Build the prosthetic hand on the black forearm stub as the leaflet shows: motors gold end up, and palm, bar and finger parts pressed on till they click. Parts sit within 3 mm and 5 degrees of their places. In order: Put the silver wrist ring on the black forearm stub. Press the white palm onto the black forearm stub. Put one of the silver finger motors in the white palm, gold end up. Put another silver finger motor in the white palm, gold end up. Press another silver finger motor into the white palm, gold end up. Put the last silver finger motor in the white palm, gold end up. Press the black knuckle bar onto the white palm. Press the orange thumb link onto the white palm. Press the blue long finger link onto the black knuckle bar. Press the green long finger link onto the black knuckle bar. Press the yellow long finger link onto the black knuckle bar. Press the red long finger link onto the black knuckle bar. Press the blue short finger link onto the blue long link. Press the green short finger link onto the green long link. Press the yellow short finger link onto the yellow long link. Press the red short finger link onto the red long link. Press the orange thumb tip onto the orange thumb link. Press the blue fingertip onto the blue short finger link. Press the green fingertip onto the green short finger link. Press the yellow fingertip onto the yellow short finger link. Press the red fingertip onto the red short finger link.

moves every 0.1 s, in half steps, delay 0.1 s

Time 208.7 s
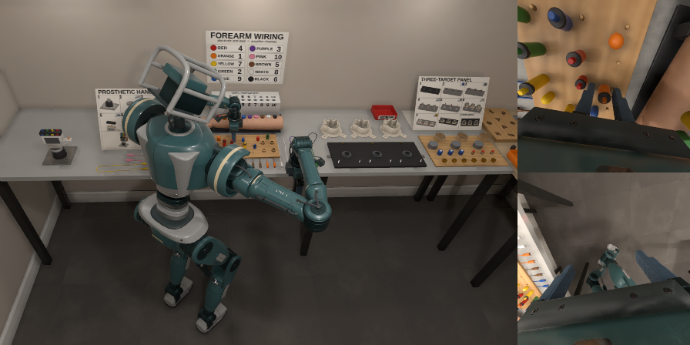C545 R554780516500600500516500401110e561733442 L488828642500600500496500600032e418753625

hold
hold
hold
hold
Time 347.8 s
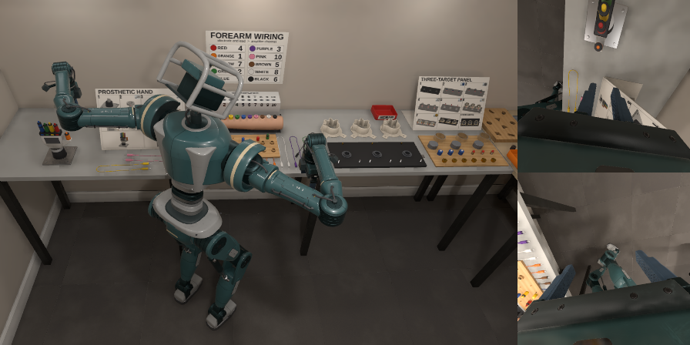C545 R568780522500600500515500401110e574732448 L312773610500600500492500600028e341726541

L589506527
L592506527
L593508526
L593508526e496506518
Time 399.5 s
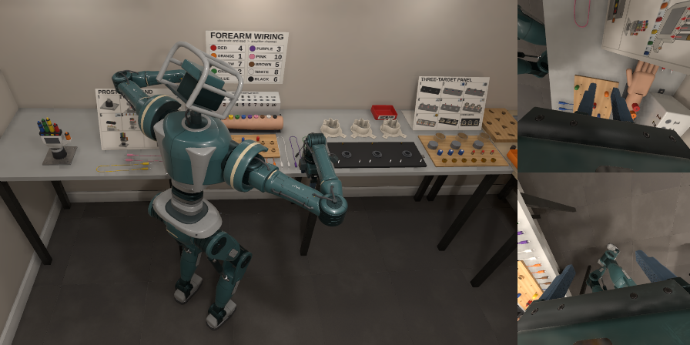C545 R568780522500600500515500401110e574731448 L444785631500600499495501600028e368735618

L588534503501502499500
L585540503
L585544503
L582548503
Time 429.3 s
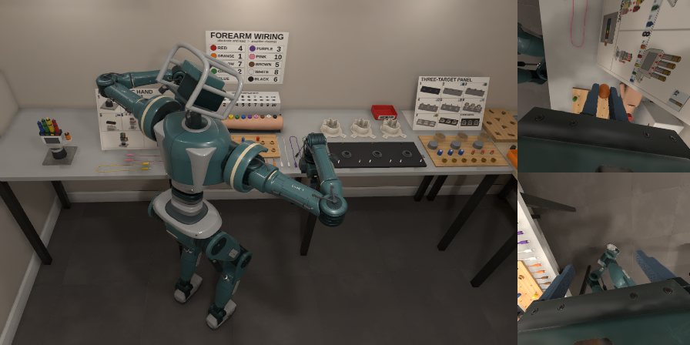C545 R568780522500600500515500401110e574732448 L424782630501600500496500600018e356732606

L410470488e450482412
L408472490
L408476490
L405480489
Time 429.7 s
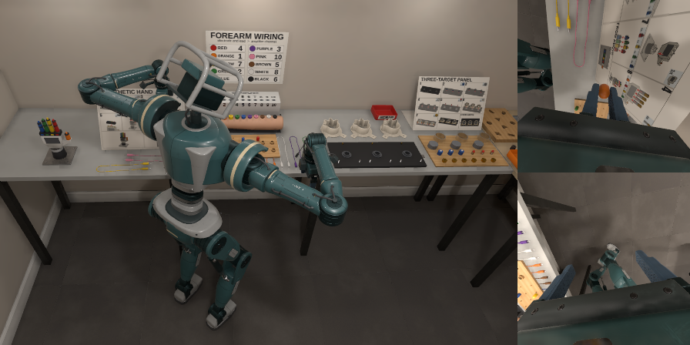C545 R568780522500600500515500401110e574731448 L405776628501600500497500600018e345727587

L404482491
L404484488
L404486485499498501500
L405488481
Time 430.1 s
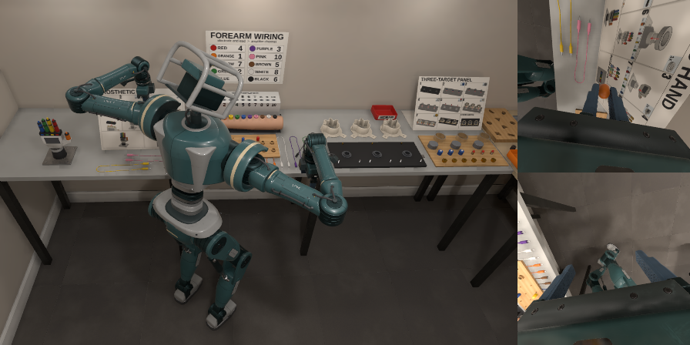C545 R568780522500600500515500401110e574731448 L384772626501600500496500600018e340725568

L407494477500498500500e499506428
L410498474500498500500
L411500473
L410500471500496503500
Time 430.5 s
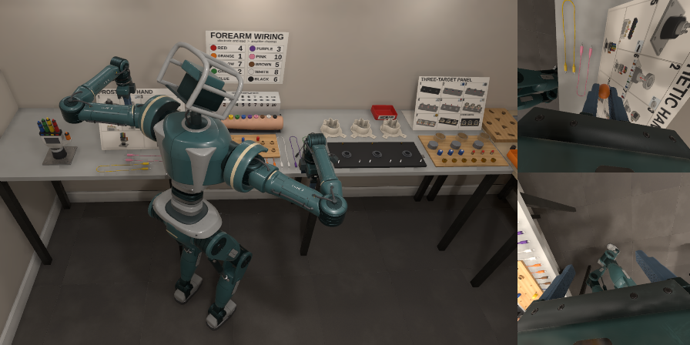C545 R568780522500600501515500401110e574732448 L365771621501600500495500600018e339725552

L408502470e507506448
L410504468500498500500
L410508471500498500500
L408510473
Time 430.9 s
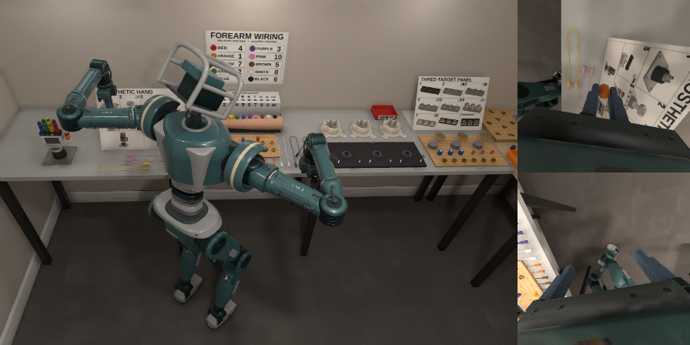C545 R568780522500600501515500401110e574732448 L345772614501600500493500600018e341726541

L408514475499498501500e504508482
L408516475
L411522475
L412524474
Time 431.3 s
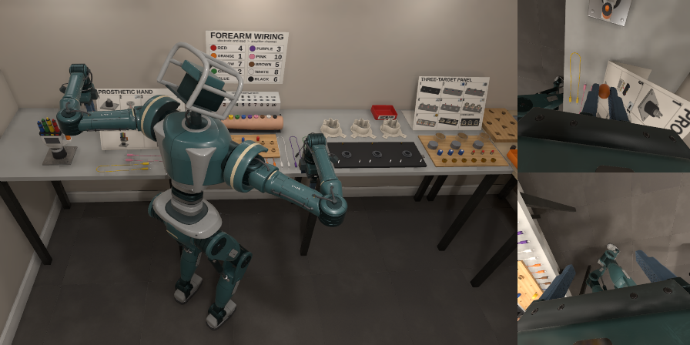C545 R568780522500600501515500401110e574732448 L325775609501600499492501600018e342727537

L412530474e499516501
L414532475
L421532477
L429528480
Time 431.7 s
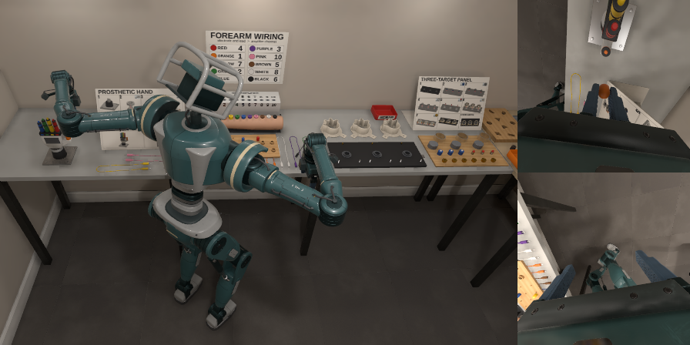C545 R568780522500600501515500401110e574732448 L307781603501600499492501600018e342730537

L445520484
L459512490
L479506493
hold
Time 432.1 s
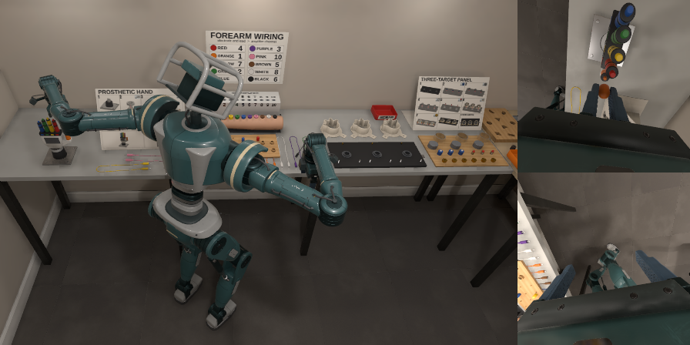C545 R568780522500600500515500401110e574732448 L296785600501600499492501600018e341731540

hold
hold
hold
L500504503
L500510503
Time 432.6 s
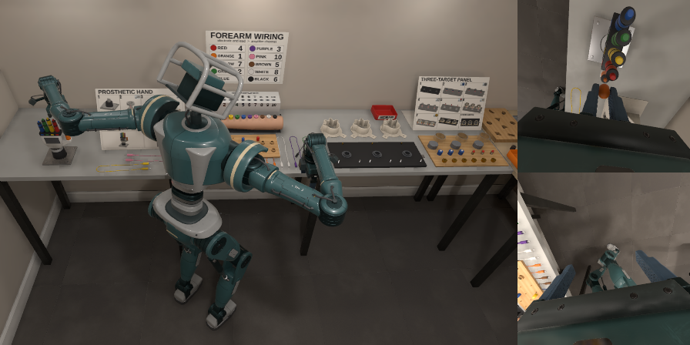C545 R568780522500600500515500401110e574732448 L296785600500600499492501600018e341731540

L500516503
L500520503
L500522503
L500522503
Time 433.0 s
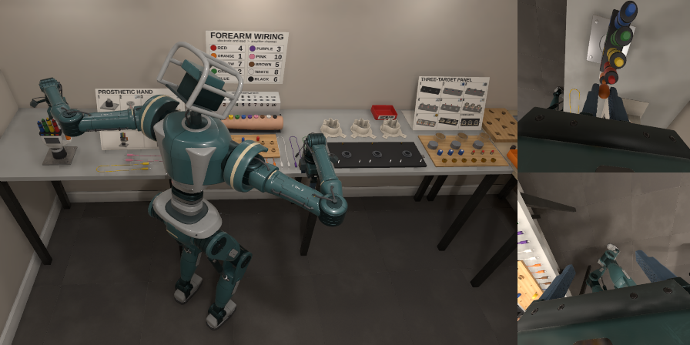C545 R568780522500600500515500401110e574732448 L296789601501600499492501600018e341732541

L500516500e500516500
L500512500
L500506500
L500502500
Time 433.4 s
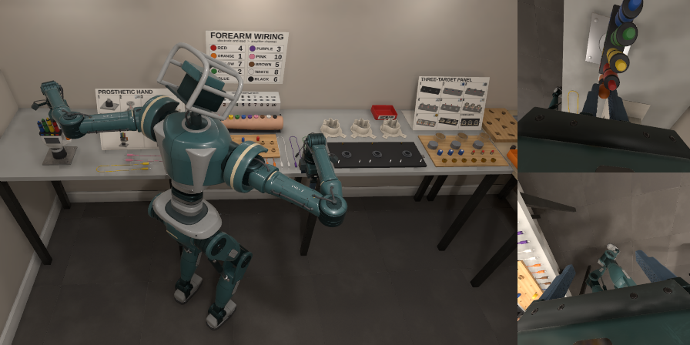C545 R568780522500600500515500401110e574732448 L296792601501600499492501600018e341735541

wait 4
L500502500
hold
L500504500
L500506500
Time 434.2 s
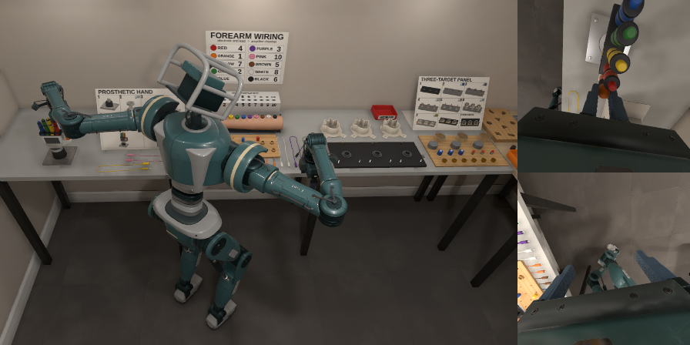C545 R568780522500600500515500401110e574732448 L296793601501600499492501600018e341735541

L500506500
L500506500
L500506500
L500506500
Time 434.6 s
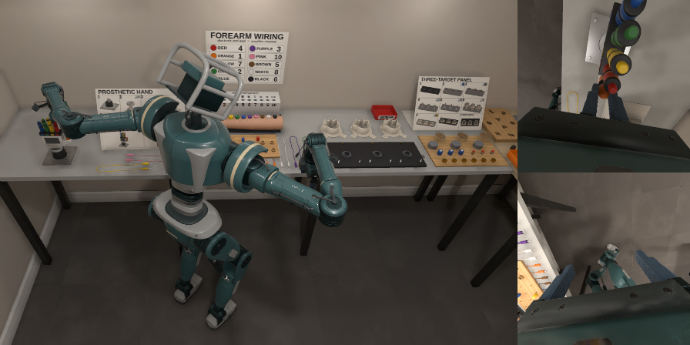C545 R568780522500600500515500401110e574732448 L296794601500600499492501600018e341736541

L501506499
L503506500
L503508500501500499500
L503510500
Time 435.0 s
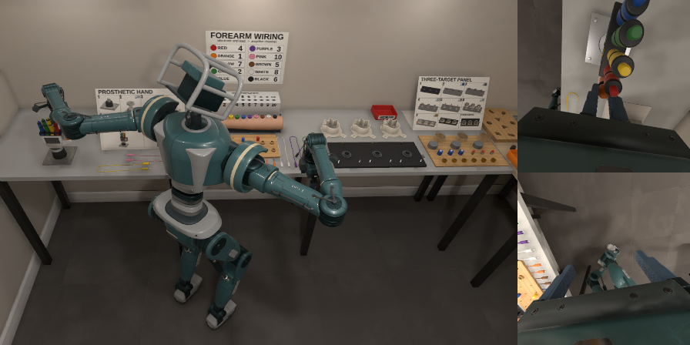C545 R568780522500600501515500401110e574732448 L296795601500600499492501600018e341736541

L503510500
L501500501
hold
L501498501500500500500
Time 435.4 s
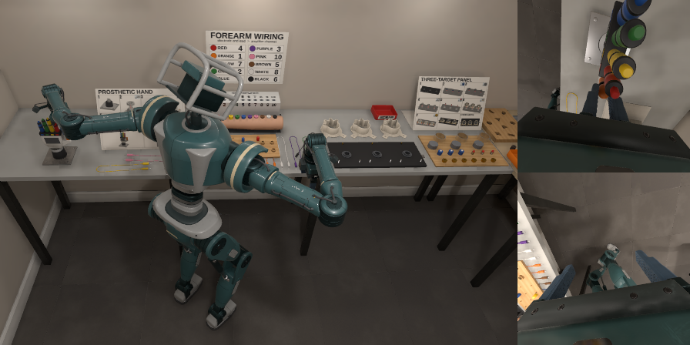C545 R568780522500600501515500401110e574732448 L296795601500600500492500600018e341736541

hold
hold
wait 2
L503500500
hold
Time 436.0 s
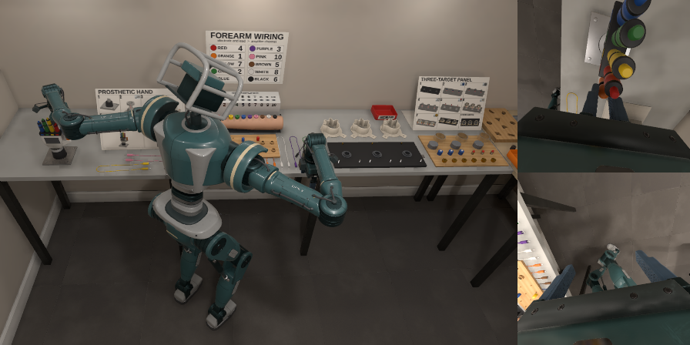C545 R568780522500600500515500401110e574732448 L296795601500600500492500600018e341736541

L501502501
L501504501
L501506501
L501508501
L501510501
L501512501
L500500500
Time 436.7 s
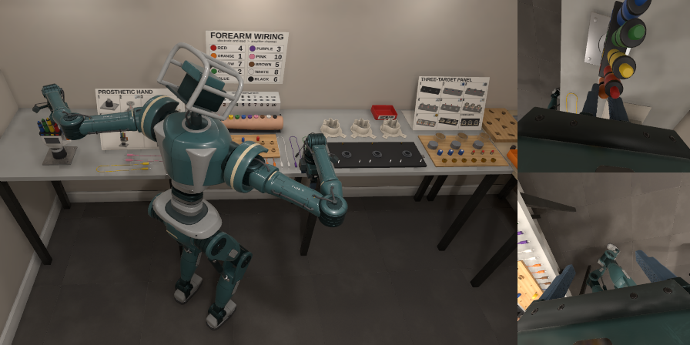C545 R568780522500600501515501401110e574732448 L296796601500600500492500600018e341736541

L501500501
hold
hold
hold
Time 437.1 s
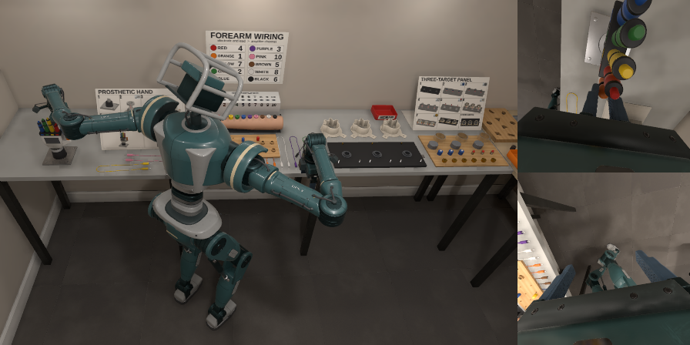C545 R568780522500600500515500401110e574732448 L296796601500600500492500600018e341736541

hold
hold
L501504501
L501510501
L501514501
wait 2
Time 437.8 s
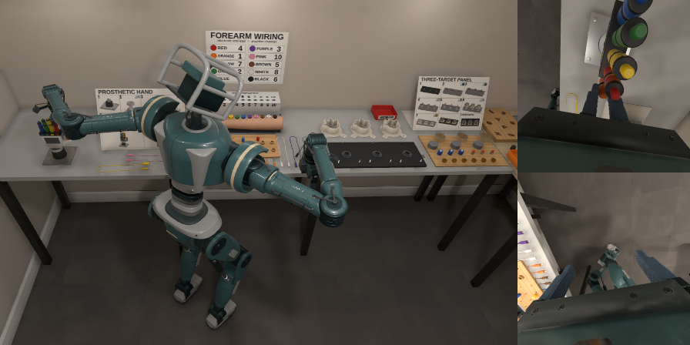C545 R568780522500600501515501401110e574732448 L296796601500600500492500600018e341736541

hold
L501510501
hold
L501512501
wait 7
L499502501500500500500
L501506501
L503510500500500497500
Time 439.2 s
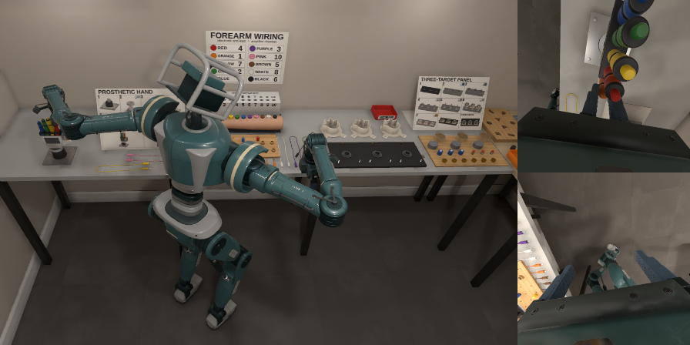C545 R568780522500600501515500401110e574732448 L296797601500600500492500600018e341736541

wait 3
L503508500
hold
hold
L503506500
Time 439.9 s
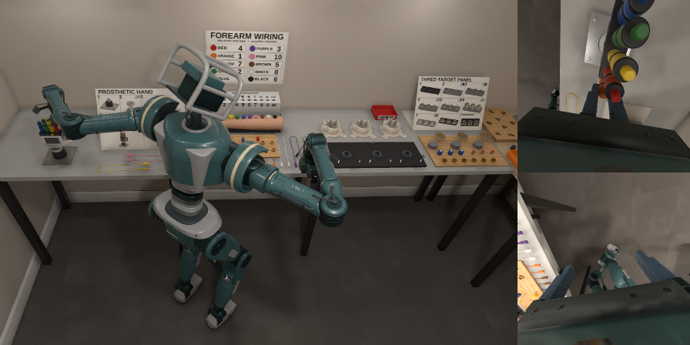C545 R568780522500600501515500401110e574732448 L296797601500600500492500600018e341736541

hold
L503504500
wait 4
L501502501
hold
hold
L501500501
hold
L501498501
hold
hold
L501498501500502500514
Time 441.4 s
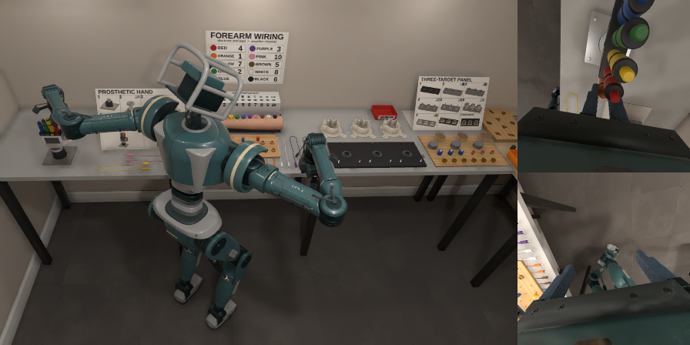C545 R568780522500600500515500401110e574732448 L296797601501600500492500600018e341736541

L501498501500502500512
L501498501500500500500
hold
hold
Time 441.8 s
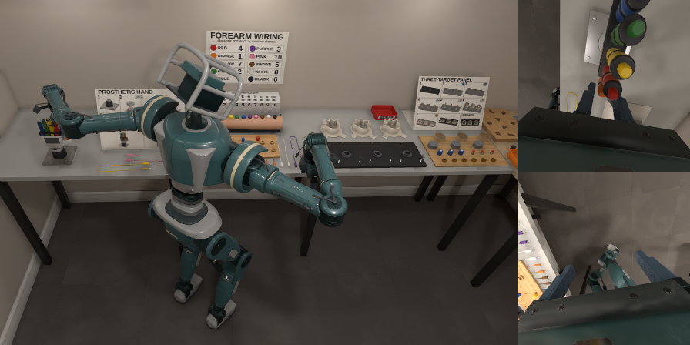C545 R568780522500600500515500401110e574732448 L296796601501600500492500600030e341736541

hold
L499494499
L499488499
L500480500
L501474499
